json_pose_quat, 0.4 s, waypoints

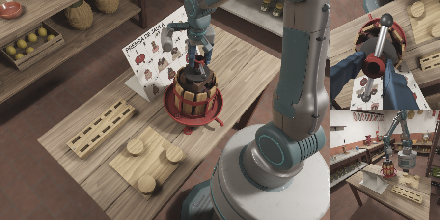R 440 -174 328, 0 0 -100, 67 74 0, 41. Base. Camera 98 430 1029, 35 -43 -83, -79 -62 -1
{"arm": {"position": [0.440, -0.174, 0.328], "rotation": [0.001, 0.359, 0.933, -0.001], "gripper": 0.041}, "base": [0.000, 0.000, 0.000]}

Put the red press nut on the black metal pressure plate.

{"arm": {"position": [0.441, -0.175, 0.327], "rotation": [0.002, 0.421, 0.907, 0.003], "gripper": 0.031}}
